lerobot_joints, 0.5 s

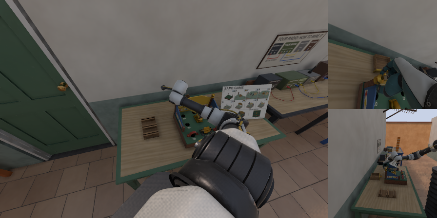R joints -3 58 100 23 -77 69, 410 -577 216, 0 0 -100, 54 -84 0, 18, tips 12 24 125, 18 69 126, 6 45 69, -10 42 62, -22 41 56. Torso joints 428. Base. Head -46 46. Camera 48 -64 772, 48 -50 -72, -72 -70 0
{"j1.pos": -3.3, "j2.pos": 57.9, "j3.pos": 100.1, "j4.pos": 23.2, "j5.pos": -77.4, "j6.pos": 69.0, "grip.pos": 19, "thumb_x.pos": 12.4, "thumb_y.pos": 23.8, "thumb_z.pos": 124.5, "index_x.pos": 17.9, "index_y.pos": 69.0, "index_z.pos": 125.9, "middle_x.pos": 6.5, "middle_y.pos": 44.7, "middle_z.pos": 69.4, "ring_x.pos": -10.3, "ring_y.pos": 41.8, "ring_z.pos": 62.4, "little_x.pos": -21.9, "little_y.pos": 40.6, "little_z.pos": 55.9, "t1.pos": 428.3, "forward.pos": 0.0, "left.pos": 0.0, "turn_left.pos": 0.0, "pan.pos": -45.8, "tilt.pos": 45.9}

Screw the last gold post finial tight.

{"j1.pos": -3.3, "j2.pos": 58.0, "j3.pos": 100.1, "j4.pos": 23.2, "j5.pos": -77.4, "j6.pos": 69.1, "grip.pos": 0, "thumb_x.pos": 5.8, "thumb_y.pos": 40.2, "thumb_z.pos": 123.7, "index_x.pos": 26.1, "index_y.pos": 51.6, "index_z.pos": 122.8, "middle_x.pos": 6.4, "middle_y.pos": 44.7, "middle_z.pos": 69.5, "ring_x.pos": -10.3, "ring_y.pos": 41.7, "ring_z.pos": 62.6, "little_x.pos": -21.6, "little_y.pos": 40.7, "little_z.pos": 55.9, "t1.pos": 428.3, "forward.pos": 0.0, "left.pos": 0.0, "turn_left.pos": 0.0, "pan.pos": -45.8, "tilt.pos": 45.9}
